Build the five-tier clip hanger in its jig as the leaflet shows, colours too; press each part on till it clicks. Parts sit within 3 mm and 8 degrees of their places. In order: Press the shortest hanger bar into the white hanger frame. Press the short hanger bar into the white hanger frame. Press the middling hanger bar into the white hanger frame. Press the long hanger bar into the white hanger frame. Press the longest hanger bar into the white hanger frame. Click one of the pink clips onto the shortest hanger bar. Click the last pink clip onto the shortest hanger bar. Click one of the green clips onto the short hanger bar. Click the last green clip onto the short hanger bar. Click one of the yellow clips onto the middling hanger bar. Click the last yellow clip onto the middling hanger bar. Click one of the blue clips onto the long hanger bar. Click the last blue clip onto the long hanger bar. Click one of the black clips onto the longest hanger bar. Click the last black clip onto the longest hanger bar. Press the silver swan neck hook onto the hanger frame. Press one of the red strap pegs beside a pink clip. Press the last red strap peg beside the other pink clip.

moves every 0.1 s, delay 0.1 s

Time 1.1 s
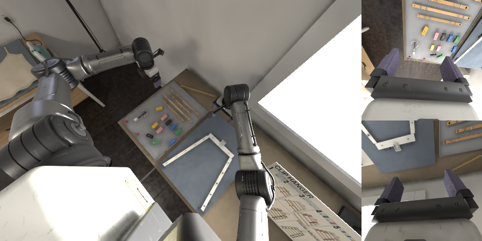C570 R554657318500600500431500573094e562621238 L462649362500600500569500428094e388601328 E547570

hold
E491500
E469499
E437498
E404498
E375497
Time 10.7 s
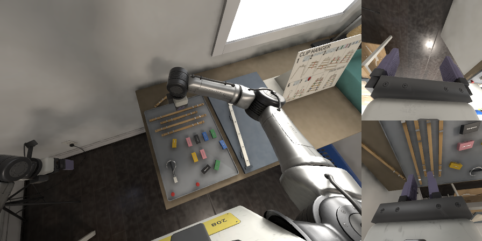C569 R499647324500600500533500406026e578613306 L372655251500600500595500531094e371607170 E482569

R500520500e500521500 L500520500e500521500
R500520500e500520500 L500519500e500520500
R500520500e500520500 L500520500e500520500
R500521500e501521500 L500521500e500521500
R500521499e500521500 L500522500e500522500
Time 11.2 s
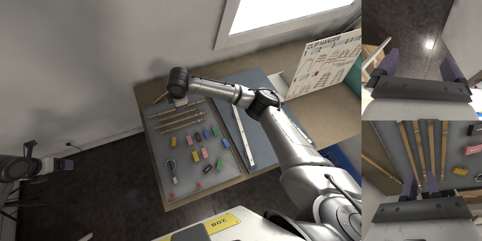C569 R498650323500600500532500405026e577616304 L370657251500600500595500531094e368610169 E482569

R500521500e500521500 L500521500e500521500
R500518500e500520501 L499518500e499519500
R500514500e500519502 L499514500e498518500
R500509500e500513501 L500509500e499513500
R500505501 L501505500
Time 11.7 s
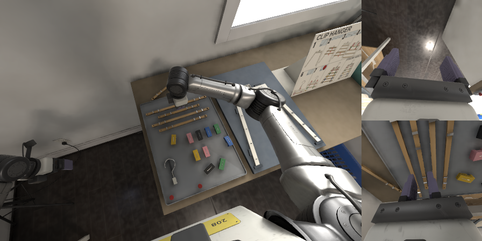C569 R497641327500600500532500405026e576608309 L369649255500600500595500530094e367601174 E482569

hold
L500502500
hold
hold
R500508499
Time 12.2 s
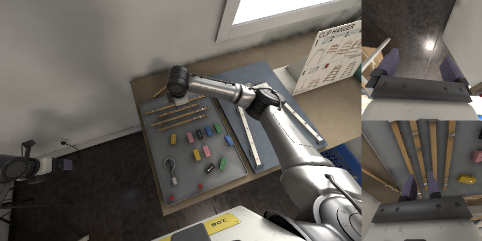C568 R499644328500600500532500405026e578610310 L372651256500600500595500530094e369603174 E482569

R500515499
R500520499
R500519500
R500514500
R501508500
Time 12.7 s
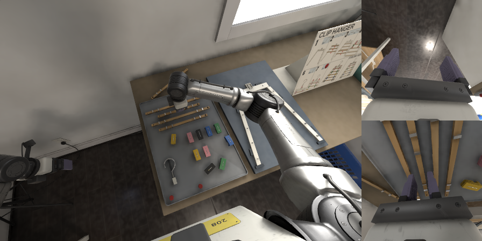C568 R499652328500600500532500405026e578613308 L372651256500600500595500530094e369603174 E482569

R500504500
R500503500
hold
hold
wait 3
R500505500
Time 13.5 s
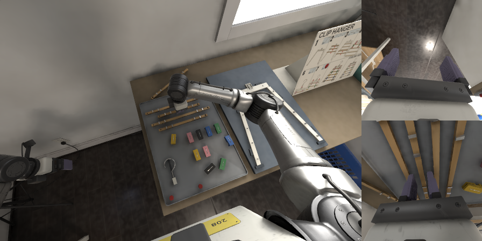C568 R499653328500600500532500405026e578613308 L372651256500600500595500530094e369603174 E482569

R501511501
R501514500
R500513500500500500487
R500510500
R500506500
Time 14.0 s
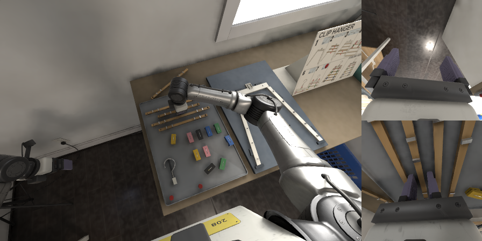C568 R499659328500600500532500405020e578616306 L372651256500600500595500530094e369603174 E482569

R500502500
hold
R500500500500500500487
hold
hold
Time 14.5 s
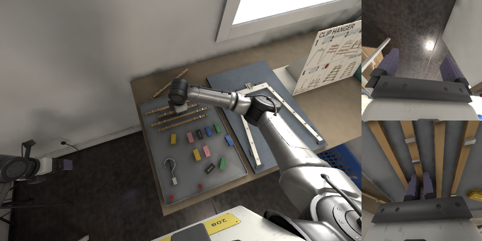C568 R499660328500600500532500405011e578616306 L372651256500600500595500530094e369603174 E482569

hold
R500492500
R501484500
R505477502
R511476503
R523480504
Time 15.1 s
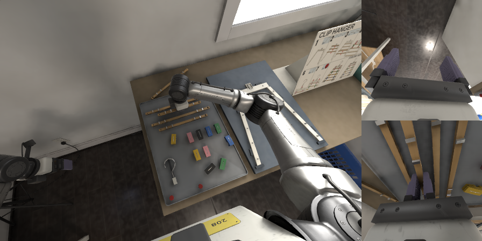C568 R503650328500600501532501405011e580613308 L372651256500600500595500530094e370603174 E482569

R536486506
R550493508499500500500
R558498510
R562500510
R562500510
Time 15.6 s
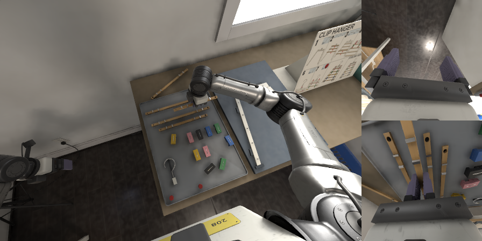C568 R530647333500600500532500405011e603608303 L372651256500600500595500530094e369603174 E482569

R562501510
R562501511
R562500511
R562500511
R562500510
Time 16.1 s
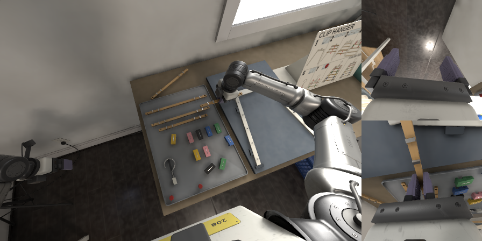C568 R562648338500600500532500405011e627599291 L372651256500600500595500530094e369603174 E482569

R562500511
R562500511
R560500511
R556501509
R549502508
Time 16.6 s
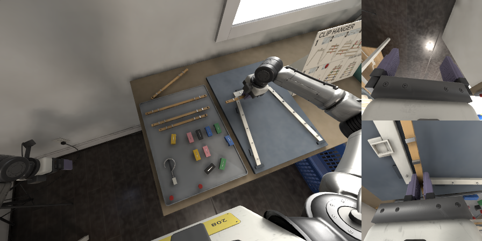C568 R593648343500600499532499405011e641589280 L372651256500600500595500530094e369603174 E482569

R536504506
R524506504
R511507502
R503506501
R500504500
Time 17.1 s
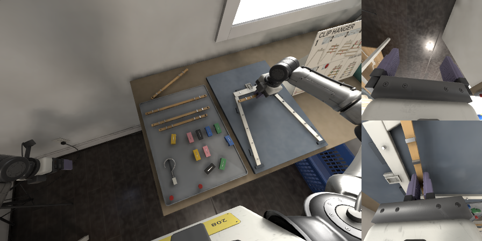C568 R602651345500600499532500405011e643586277 L372651256500600500595500530094e369603174 E482569

R500502500
R500501500
hold
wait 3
R500501500
hold
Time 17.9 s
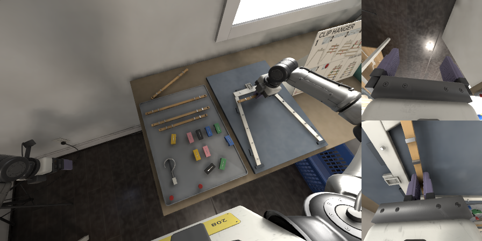C568 R602652345500600500532500405011e643587277 L372651256500600500595500530094e369603174 E482569

R500503500
R500505500
R500507500
R500507500501500500500
R500507500
